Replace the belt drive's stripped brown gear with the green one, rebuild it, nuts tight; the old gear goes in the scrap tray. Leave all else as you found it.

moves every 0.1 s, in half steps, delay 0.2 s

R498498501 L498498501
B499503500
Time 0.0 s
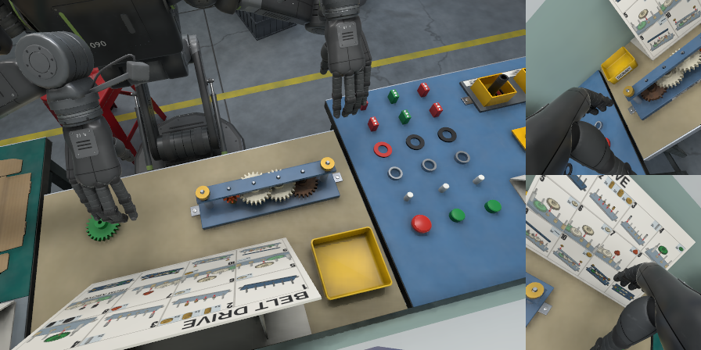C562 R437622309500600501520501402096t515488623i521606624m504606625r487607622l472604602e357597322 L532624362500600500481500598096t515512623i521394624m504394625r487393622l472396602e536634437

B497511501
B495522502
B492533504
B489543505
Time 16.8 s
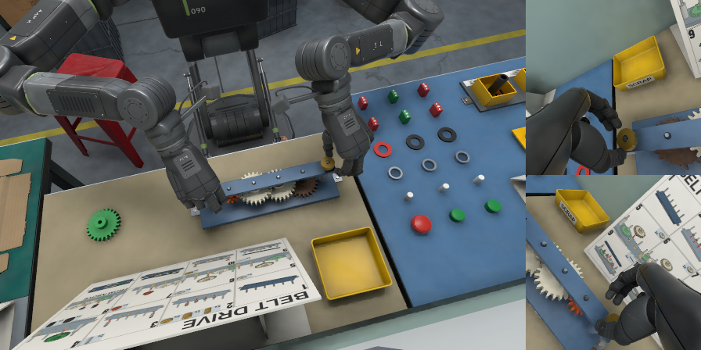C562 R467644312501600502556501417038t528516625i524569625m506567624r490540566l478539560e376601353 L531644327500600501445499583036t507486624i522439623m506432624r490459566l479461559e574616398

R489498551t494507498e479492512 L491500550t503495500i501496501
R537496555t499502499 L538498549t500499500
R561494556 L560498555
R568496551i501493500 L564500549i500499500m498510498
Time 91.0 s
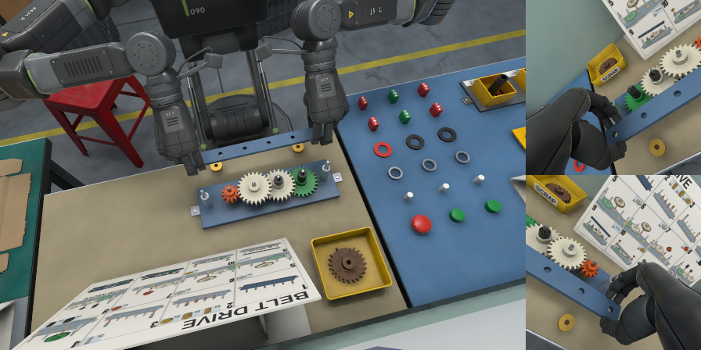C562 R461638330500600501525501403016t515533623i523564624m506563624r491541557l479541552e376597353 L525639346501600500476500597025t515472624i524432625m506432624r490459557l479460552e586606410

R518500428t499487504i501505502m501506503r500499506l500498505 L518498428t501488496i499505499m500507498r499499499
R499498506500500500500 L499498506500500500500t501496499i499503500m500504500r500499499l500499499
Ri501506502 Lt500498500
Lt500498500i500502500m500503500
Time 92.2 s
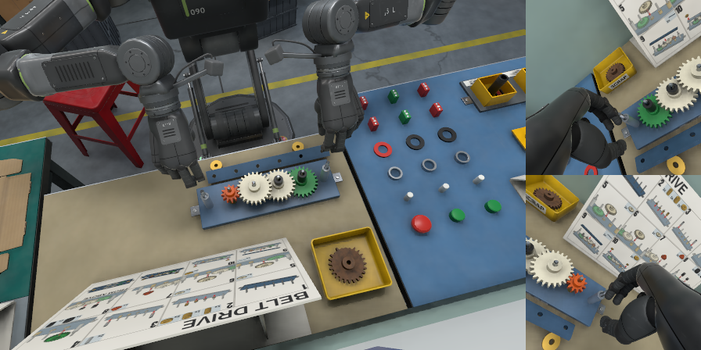C562 R461637326500600505523505403024t515527624i524566625m506566625r490540566l479539559e377597353 L529637343500600504475496597023t515472624i524434625m506434625r490460565l479461559e586605410

R477576548522504506500 L536568566522498506500
R487582523519502505500 L524580537519498505500
R494578502514500505500 L513582510515498503500
R497566492507500502500 L504570495508500501500
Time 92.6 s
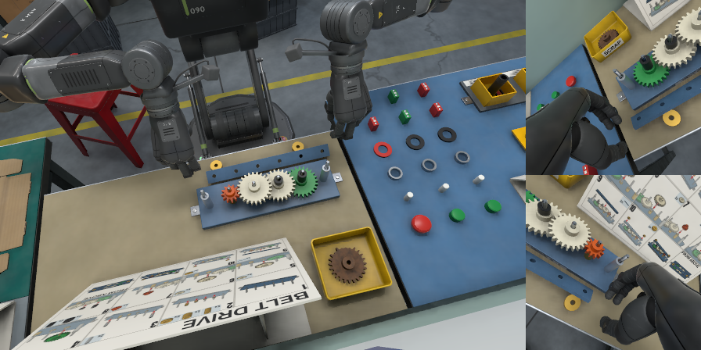C562 R455652338496598521520521404025t515527624i524566625m506567625r490540566l479539559e373603355 L537650358495598520474480594025t515474624i524433625m506433625r490460566l479461559e593609424

R498552497503500500500 L498554494504500499500
R497532502 L497532500
L498514501500500500500
hold
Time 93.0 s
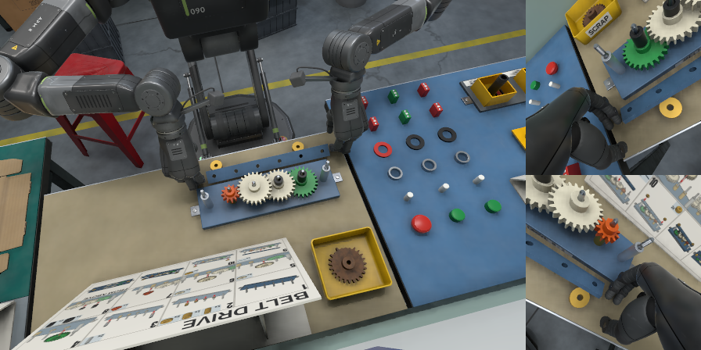C562 R455663338495597524520525405025t515527624i524566625m506567625r490540566l479539559e373609355 L537662358495597524474475593025t515474624i524433625m506433625r490460566l479461559e592614424

hold
hold
R501498502 L498496501
R508494501 L497494500
R511492501 L494494499
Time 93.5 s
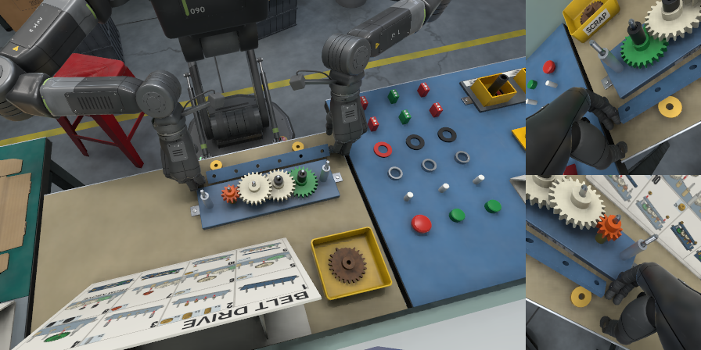C562 R455663338495597524519525405025t515527624i524566625m506567625r490540566l479539559e373609355 L537663357495597524474475593025t515474624i524433625m506433625r490460566l479461559e592614424

R511494501 L494496499
R507496502 L494496499
R507498502 L492496499
R505498504
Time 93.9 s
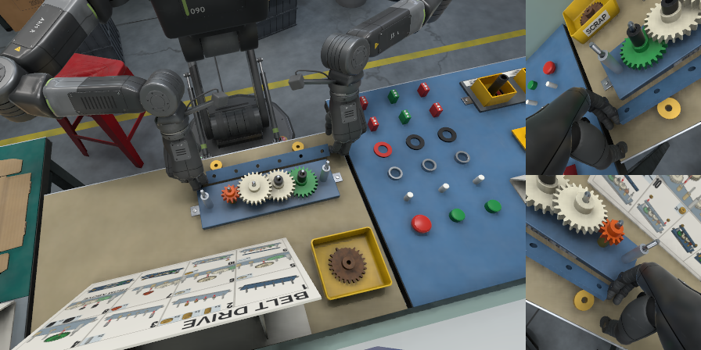C562 R457663338495597524519525405024t515527624i523566625m506567625r490540566l479539559e375609354 L537662357495597524474475593025t515474624i523433625m506433625r490460566l479461559e591614423

L493498501
Ri501501500
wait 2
R505494504499498498500i501501500 L493494501497502500500i502499500
R504488505493498498500 L494488502492502499500
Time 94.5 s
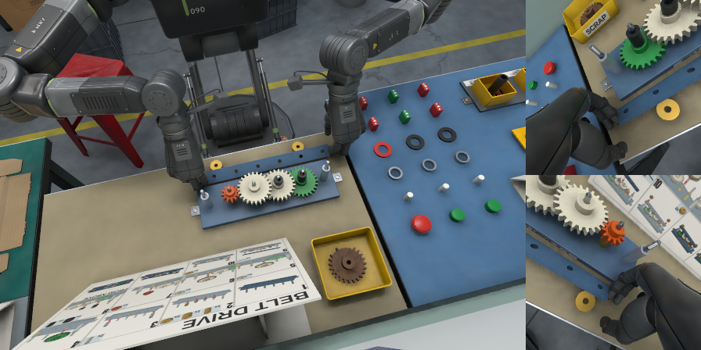C562 R457663338494597524519525405024t515527624i523566625m506567625r490540566l479539559e376609354 L536662357495597524473475593025t515474624i523434625m506433625r490460566l479461559e591614423

R505482506489498496500i502501500 L492482503487502500500
R503478508485498494500 L491478505486502498500
R503476508484498495500i502501501 L491478505485502497500i502500501
R503476508484498495500 L491476505483502498500
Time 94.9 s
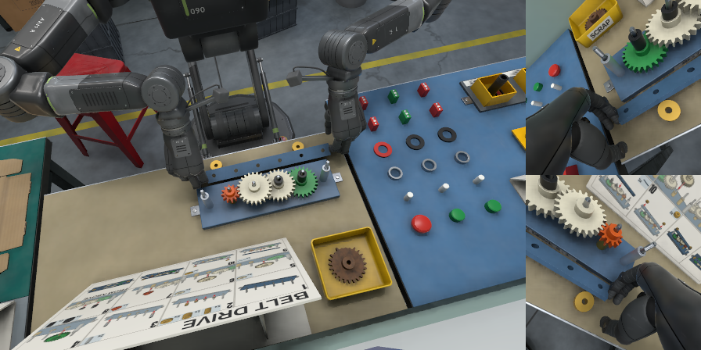C562 R457660338496598518519518404025t515527624i523567625m506567625r490540566l479539559e375608354 L537660357496598518473482594026t515474624i523433625m506433625r490460566l479461559e592614424

R503478508484498495500 L491478505483502498500
R503478508485498494500i502499500 L491478505483502498500
R503482508488498494500 L492482503486502498500
R505488506
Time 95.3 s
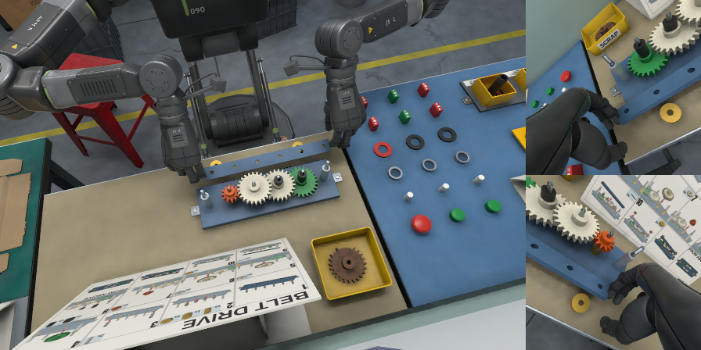C562 R457657338498600507519507402025t515527624i523568626m506567625r490540566l479539559e373607355 L536657357499600507472493596026t515474624i524434626m506433625r490460566l479461559e593613427

R505494504 L491494502i501499499
hold
Ri502500499
Li502499500
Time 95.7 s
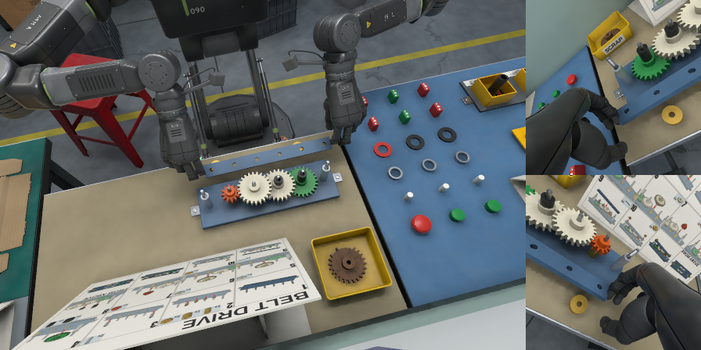C562 R457656338499600504519504402025t515527624i524567626m506567625r490540566l479539559e373607355 L536656358500600504472496596025t515474624i523434625m506433625r490460566l479461559e593613428

hold
L493496501
R505488504497498500500 L493488501497502500500
R504466502493498498500i502502501 L490466497492502499500i502499501
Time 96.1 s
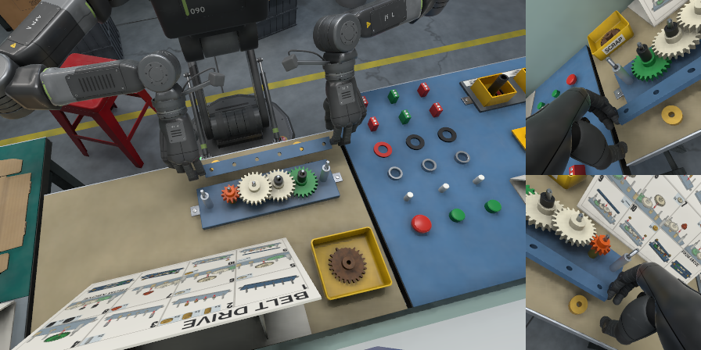C562 R457656338499600504519504402024t515527624i524566625m506567625r490540566l479539559e373607355 L536655358500600504472496596026t515474624i524433625m506433625r490460566l479461559e593613428

R502442499486498495500 L489442496486504498500
R499428496482496494500 L487428493483504498500
R499428488481496495500i501501500 L488428484482502496500
R501438472479498493500 L487440467478502494500
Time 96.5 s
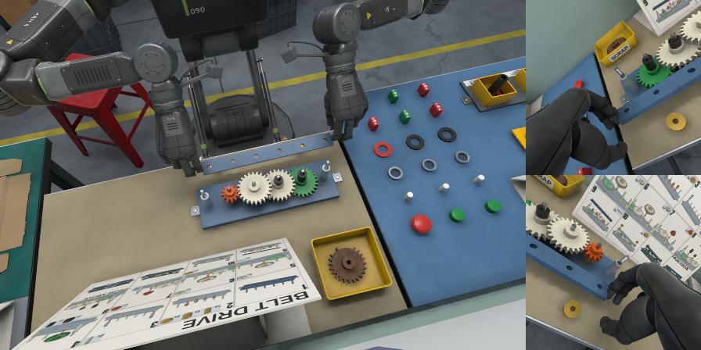C562 R456647337501600497519497402025t515527624i524567626m506567625r490540566l479539559e372603355 L536647356501600497472503596026t515474624i524433626m506433625r490460566l479461559e594611427

R500452454477498493500 L489454450475502494500
R502468440474498492500 L491468439475504494500
R502482440475498494500i501500500 L492482438476504496500
R502502450478498494500 L492500448479502496500
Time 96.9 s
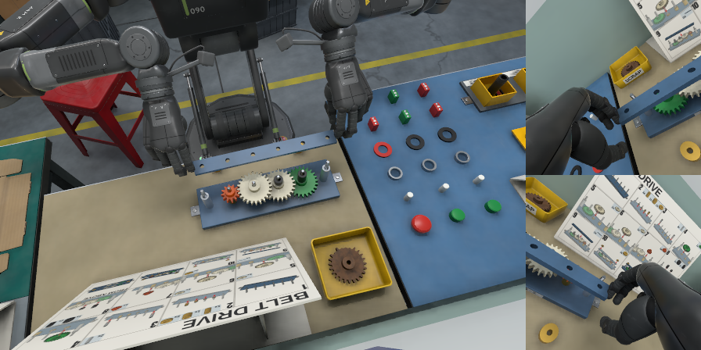C562 R456638328504598482519481404025t515527624i524567625m506567625r490540566l479539559e370600356 L536638347505598482472519594026t515474624i524433626m506433625r490460566l479461559e592610423

R504514466484496495500 L493514462482502496500i501499500
R503520485 L492520481
R505516496496498498500 L492518496
R505508504 L493510501
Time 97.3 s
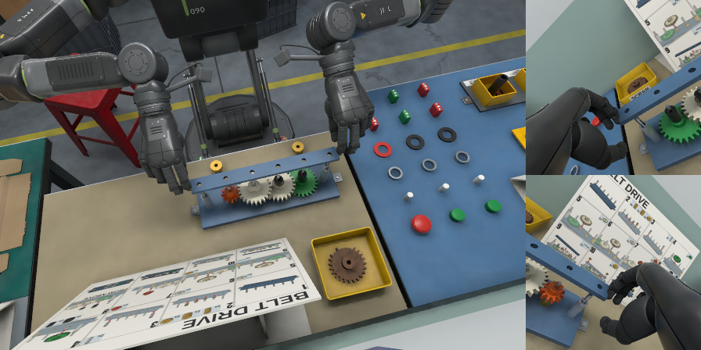C562 R456640319507596472519471406025t515527624i524567625m506567625r490540566l479539559e368603357 L536640338508596472473529592026t515474624i524434626m506433625r490460566l479461559e590613420

hold
Ri501501501
hold
Li501498500
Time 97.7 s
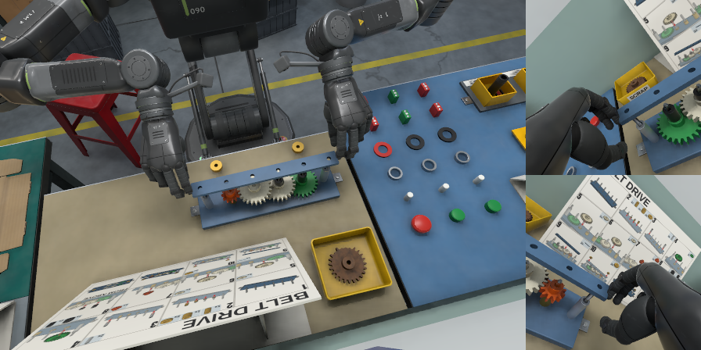C562 R456641319507595471518470406025t515527624i524566625m506567625r490540566l479539559e368604357 L536641338508595471473530592026t515474624i524434625m506433625r490460566l479461559e590614420

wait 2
R504498505i501501500 L492498503
R505502506 L492500503
R505504506 L492504503
R506506505i502501499 L492506503
